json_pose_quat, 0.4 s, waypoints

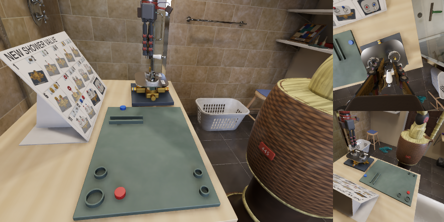R 524 -480 214, 0 0 -100, -30 -95 0, 24. Camera 631 310 372, -23 -83 -51, -97 22 8
{"arm": {"position": [0.524, -0.480, 0.214], "rotation": [0.002, 0.988, -0.154, -0.001], "gripper": 0.024}}

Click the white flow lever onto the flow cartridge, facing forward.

{"arm": {"position": [0.512, -0.502, 0.212], "rotation": [0.001, 1.000, -0.029, 0.001], "gripper": 0.015}}
